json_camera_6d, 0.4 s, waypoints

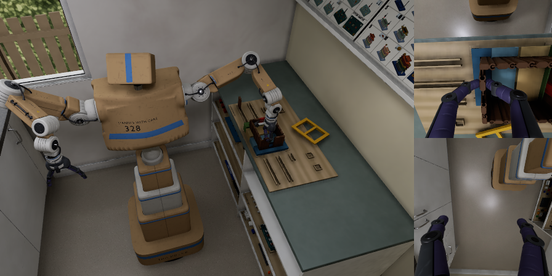R -613 184 1377, 1 69 73, 96 -20 18, 126, tips 0 -74 146, 0 74 147. L 337 2 1759, 1 69 72, -26 -70 67, 6, tips 0 11 145, 0 -11 146. Base. Camera 1390, -1 -69 -72
{"right": {"position": [-0.613, 0.184, 1.377], "rotation": [-0.269, -0.698, 0.663, 0.963, -0.199, 0.181], "gripper": 0.126, "thumb": [0.000, -0.074, 0.146], "index": [0.000, 0.074, 0.147]}, "left": {"position": [0.337, 0.002, 1.759], "rotation": [-0.966, 0.191, -0.175, -0.259, -0.696, 0.670], "gripper": 0.006, "thumb": [0.000, 0.011, 0.145], "index": [0.000, -0.011, 0.146]}, "base": [0.000, 0.000, 0.000]}

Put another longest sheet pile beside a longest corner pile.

{"right": {"position": [-0.613, 0.184, 1.377], "rotation": [-0.269, -0.699, 0.663, 0.963, -0.199, 0.181], "gripper": 0.126, "thumb": [0.000, -0.074, 0.146], "index": [0.000, 0.074, 0.147]}, "left": {"position": [0.336, 0.006, 1.764], "rotation": [-0.966, 0.192, -0.175, -0.259, -0.695, 0.671], "gripper": 0.000, "thumb": [0.000, -0.009, 0.135], "index": [0.000, 0.017, 0.129]}, "base": [0.000, 0.000, 0.000]}
